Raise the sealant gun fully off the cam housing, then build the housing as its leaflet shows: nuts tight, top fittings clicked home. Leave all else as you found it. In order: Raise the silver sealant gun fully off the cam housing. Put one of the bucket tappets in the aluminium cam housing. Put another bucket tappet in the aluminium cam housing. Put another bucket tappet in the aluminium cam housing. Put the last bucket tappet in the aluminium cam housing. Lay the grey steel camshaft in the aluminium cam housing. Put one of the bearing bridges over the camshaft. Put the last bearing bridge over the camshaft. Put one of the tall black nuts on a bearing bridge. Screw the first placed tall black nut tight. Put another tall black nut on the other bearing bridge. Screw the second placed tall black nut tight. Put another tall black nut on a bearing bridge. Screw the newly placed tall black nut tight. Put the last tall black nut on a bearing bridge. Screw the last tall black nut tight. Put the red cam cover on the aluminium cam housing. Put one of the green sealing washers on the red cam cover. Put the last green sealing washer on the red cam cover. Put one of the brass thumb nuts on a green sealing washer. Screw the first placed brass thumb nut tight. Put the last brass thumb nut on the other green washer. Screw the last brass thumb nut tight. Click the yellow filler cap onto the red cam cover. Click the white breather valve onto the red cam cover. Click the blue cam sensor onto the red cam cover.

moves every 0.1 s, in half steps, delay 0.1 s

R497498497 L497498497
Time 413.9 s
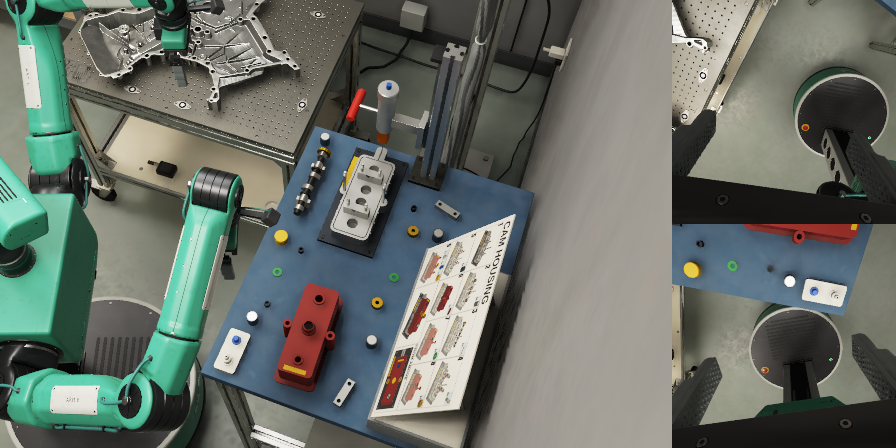C561 R449828419500600500502500400110e422814340 L416822530500600500502500400110e334803556

R497494497 L497494497
R497486497e501490501 L497486497e503486500
R497474497e501476501 L497472497e503474500
R497462497e501464501 L497460497e503462500
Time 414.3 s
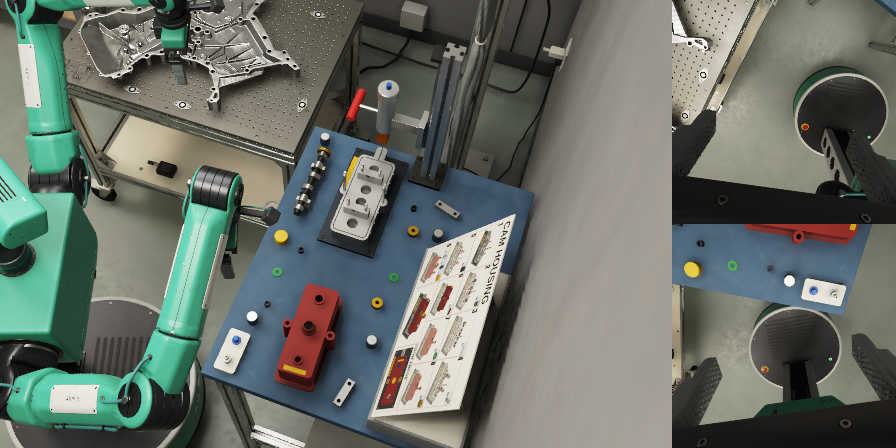C561 R449826419500600500502500400110e422813340 L416820530500600500502500400110e334802556

R497452497e501458504 L497452497e504456499
R499442499e499452507 L497442497e506450494
R499448499e500454506 L497448497e504452496
R497456497e501458501 L497454497e504456499
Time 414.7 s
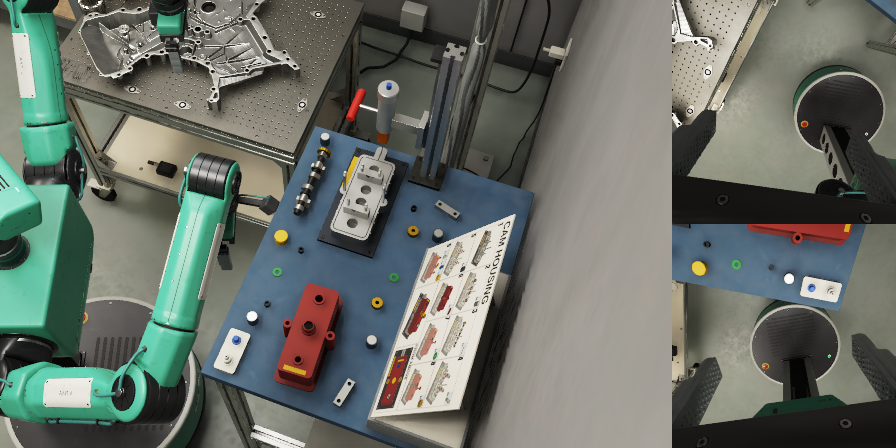C561 R449815419500600500502500400110e422804340 L416809530500600500502500400110e334793556

R497458497e503460500 L499456499e503456500
R497456497e501458501 L499456499e503456500
R497456497e501458501 L497456497e503456500
R497454497e501458501 L497454497e503456500
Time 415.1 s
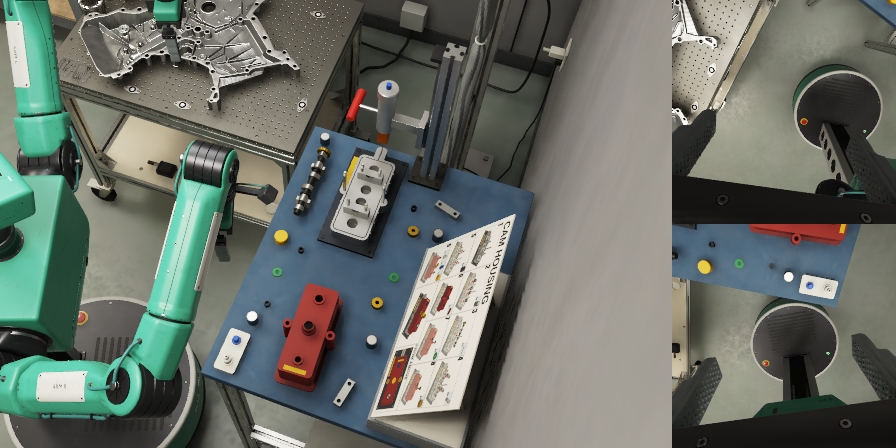C561 R449807419500600500502500400110e421795340 L416801530500600500502500400110e334784555

R497456497e501458501 L497454497e504456499
R497458497e501460501 L497456497e504458499
R499458499e503460503 L497458497e503458500
R499458499e503460503 L497458497e503458500
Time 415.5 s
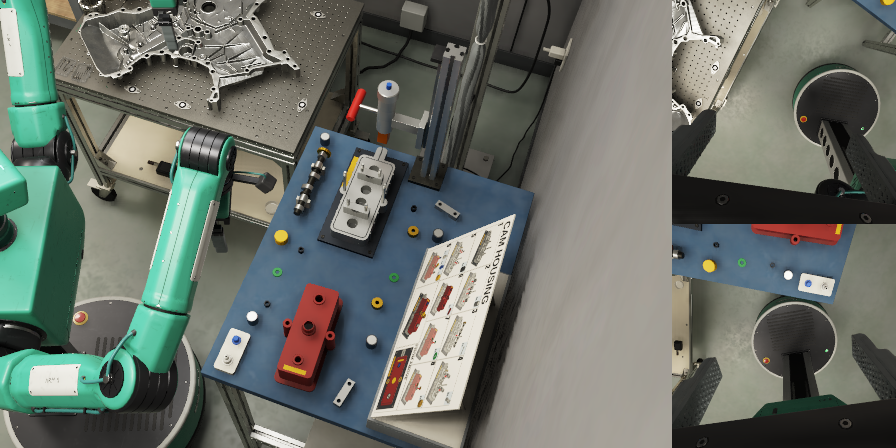C561 R449798419500600500502500400110e421786340 L416792530500600500502500400110e334775555

R497458497e501460501 L497456497e503456500
R496458496e501460501 L497456497e504458499
R497458497e501460501 L497458497e504458499
R497464497e503462500 L497464497e503460503
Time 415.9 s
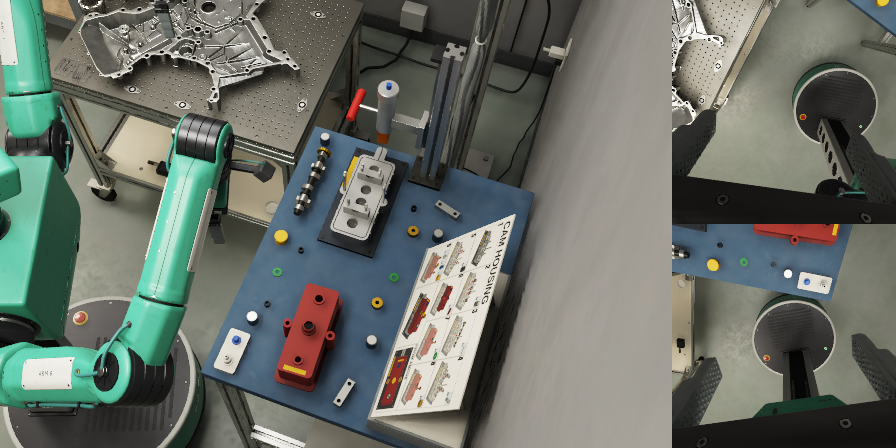C561 R449789419500600500502500400110e421777340 L416783530500600500502500400110e334766555

R497476497e506472497 L497476497e503470506
R497488497 L497488497
hold
hold
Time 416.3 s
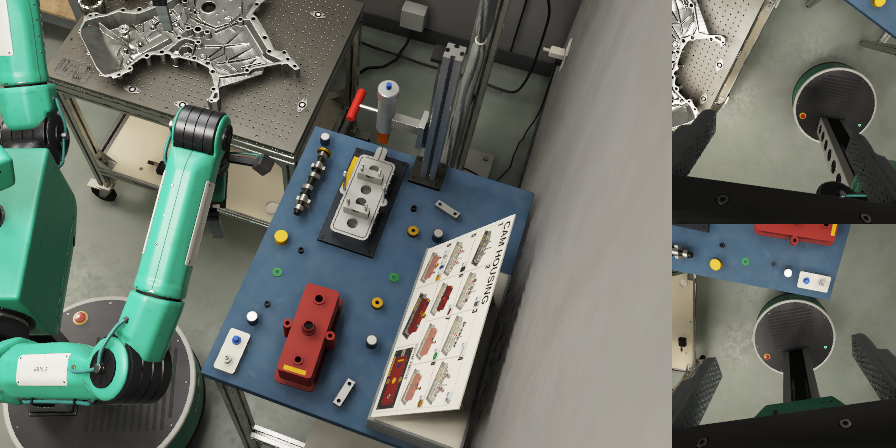C561 R449785419500600500502500400110e422771340 L416779530500600500502500400110e334760556

hold
hold
hold
L499498501500498500500
L499504510500494497500
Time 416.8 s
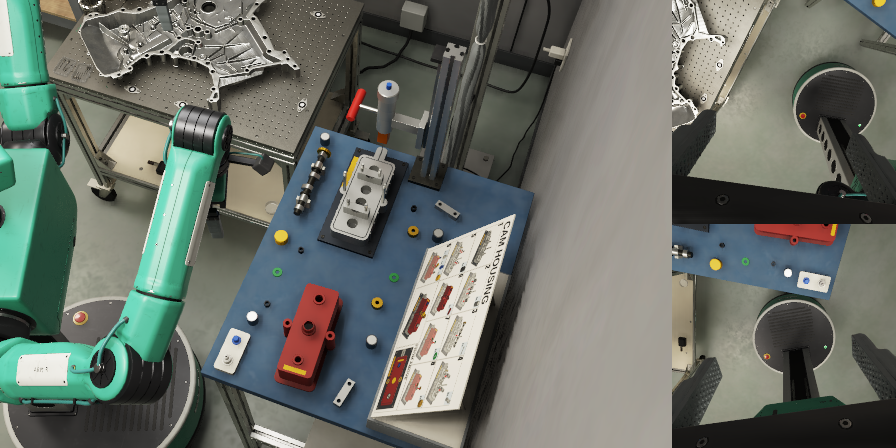C561 R448785419500600500502500400110e422771340 L416779530500600500502500400110e334760556

L502510524497488494500
L502518538494482492500
L503526551494474489500
L506536562493470487500e478540531
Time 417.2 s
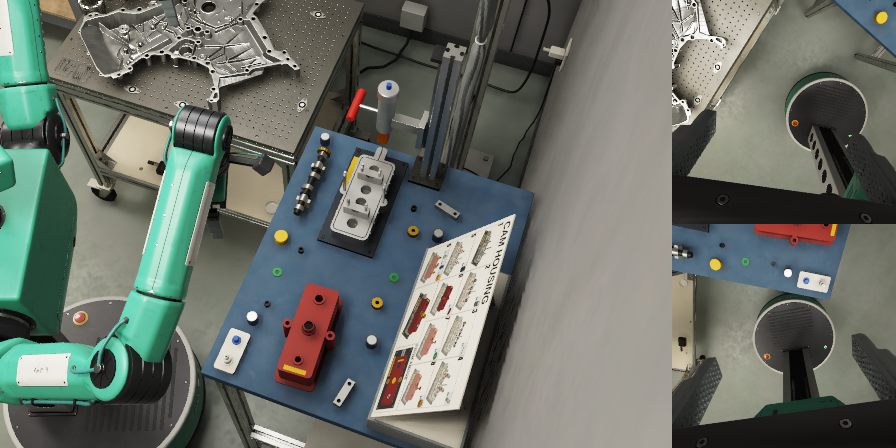C561 R449785419500600500502500400110e422771340 L417782536504600497512497401110e332764559

L509546571490464487500e476548533
L513558575489460486500e478562540
L517572579487458485500e483576545
L524584578486456486500e486582545
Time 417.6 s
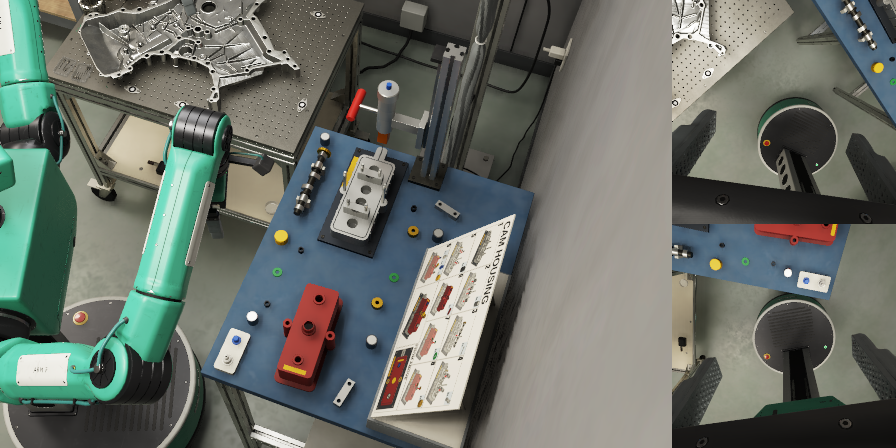C561 R448785419500600500502500400110e422771340 L420794552516598492538487408110e327775567

L533598572483456486500
L544610561482456487500
L555618544482458487500e517606540
L567624524482458487500e528614537
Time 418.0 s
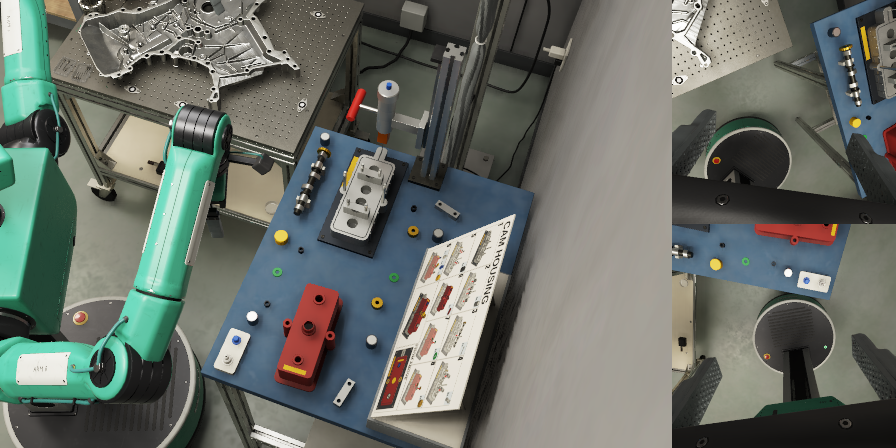C561 R448785419500600500502500400110e422771340 L428815567528595486562471427110e325794576

L578624504480462489500e541610529
L582614488483468492500e554602522
L579602480487472496500e565596517
L575584473490474499500
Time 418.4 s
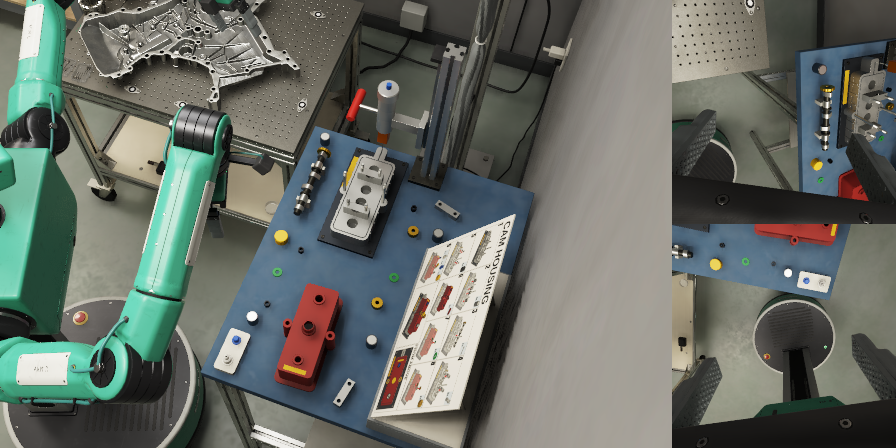C561 R449785419500600500502500400110e422771340 L445841568539590482576458451110e333817583

L573572468494478500500e575570501
Re503496503 L573560463499480501500e581558495
L579550454501482501500e588546491
R497500497 L583536444504484499500e596534485
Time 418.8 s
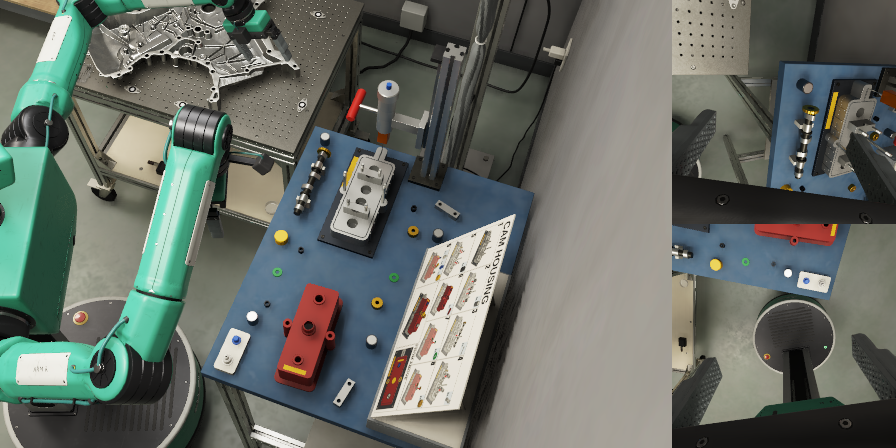C561 R449785419500600500502500400110e422771339 L461856561540590485583457465110e348831583

L582526437507486499500e590520483
L577514436510488496500e585508480
L573502437511488494500e582496477
L569494439513490493500e579490474
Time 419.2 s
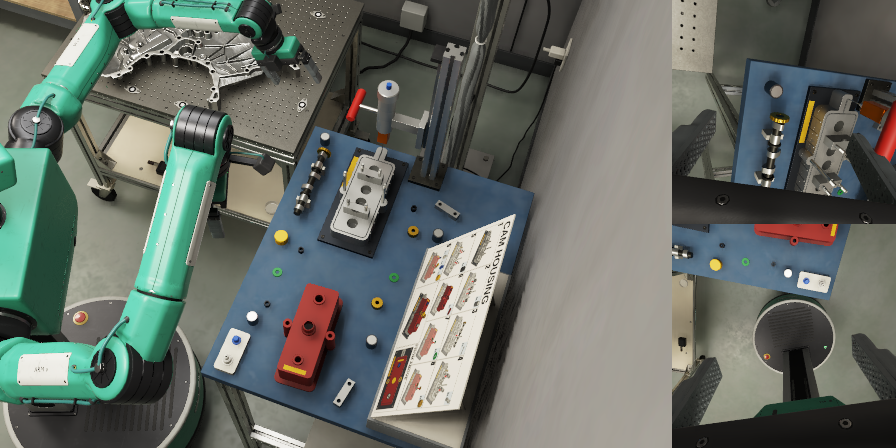C561 R449785419500600500502500400110e422771340 L478862549543590493586457471110e367836580

L563486439513492490500e576488471
L558482445514492489500e566482473
L551478449514494489500e561476473
L545474454513494490500e554474474
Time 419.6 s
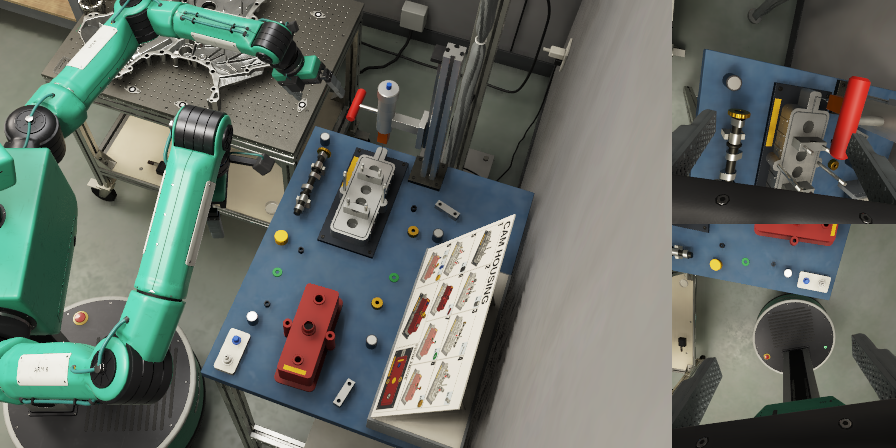C561 R449785419500600500502500400110e422771339 L492859537548587505585455472110e382833574

L537474460513494490500e547476476
Re503500503 L530476467510496490500e538476479
L522478472508498491500e530480481
L518480479507498493500e524482484
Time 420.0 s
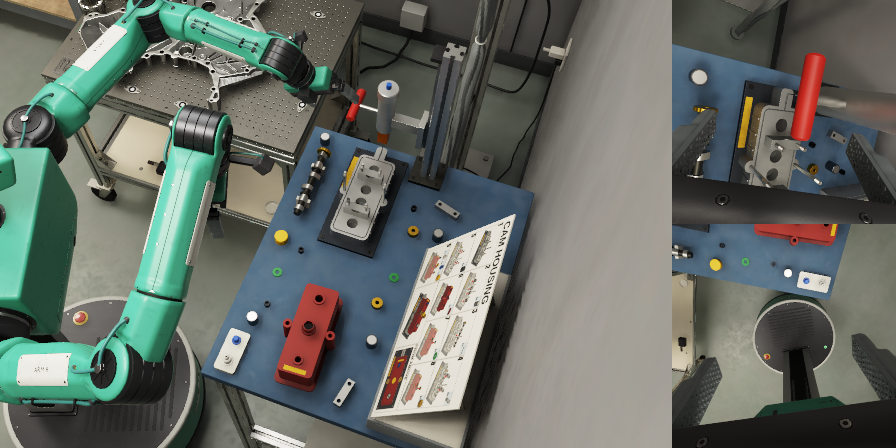C561 R449785419500600500502500400110e422771339 L500855529554583513583451471110e391827569

L511486486
hold
L499496496501500499500
hold
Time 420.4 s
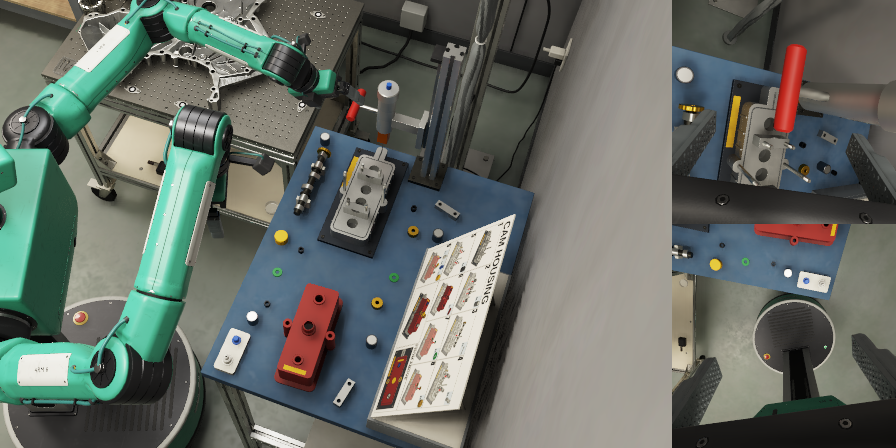C561 R449785419500600500502500400110e422771340 L502853527556582516582450471110e394825567

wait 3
L497496497
L494494497
hold
hold
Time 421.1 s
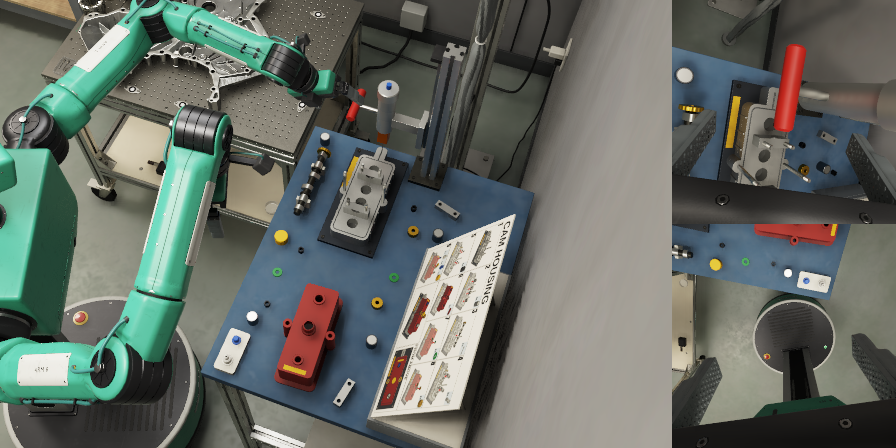C561 R449785419500600500502500400110e422771340 L502852527556581516581450471110e394825567

hold
L516518498500500500460
L533540501500500500460
L538554507500500500460
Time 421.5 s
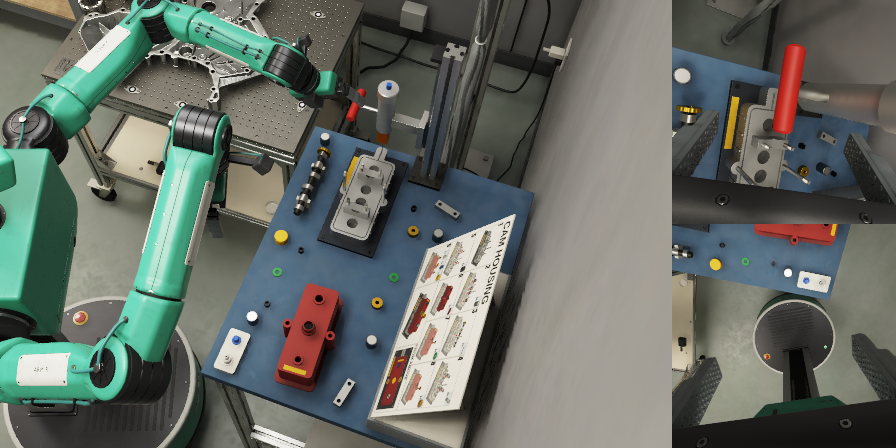C561 R448785419500600500502500400110e422771340 L504855527556581516581450471095e394825567

L534550508500500500471
L526538508
L516526504
L507512501
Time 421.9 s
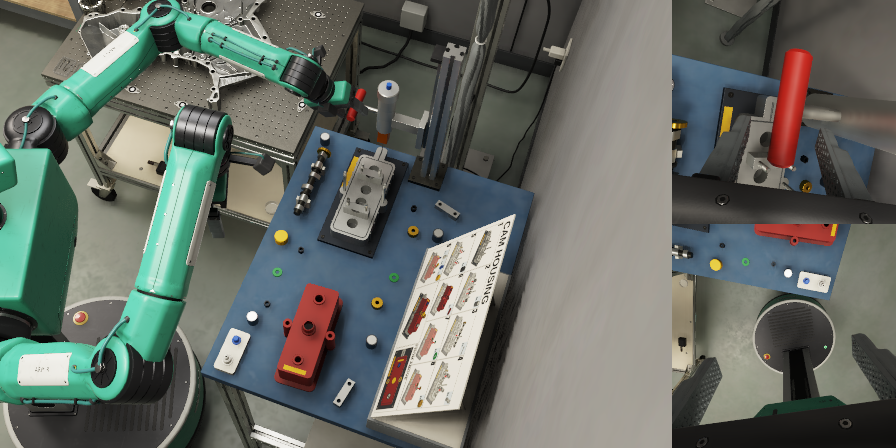C561 R449785419500600500502500400110e422771340 L511865529555582516582450471055e398829564

hold
hold
L497496497500500500460
L497496497500500500460
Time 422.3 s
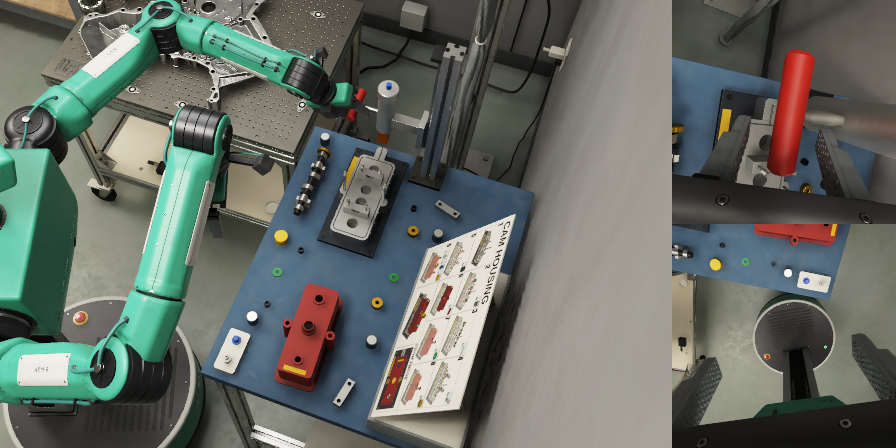C561 R449785419500600500502500400110e422771340 L512866529556582516582450471053e399830564

L497496497500500500460
L497498497500500500478
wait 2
L499474499e506488497
L499448499e504476496
